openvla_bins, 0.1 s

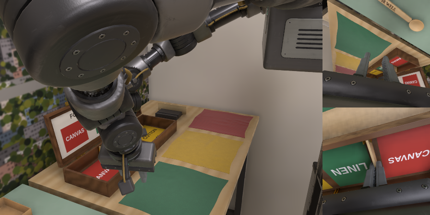R -146 167 1001, -16 89 43, -45 32 -83, 3. L -61 161 649, 8 63 77, -99 -4 13, 30. Base. Camera 553, -1 -93 -35

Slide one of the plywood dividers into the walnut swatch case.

128 128 128 128 128 128 51 128 128 128 128 128 128 69 128 128 128
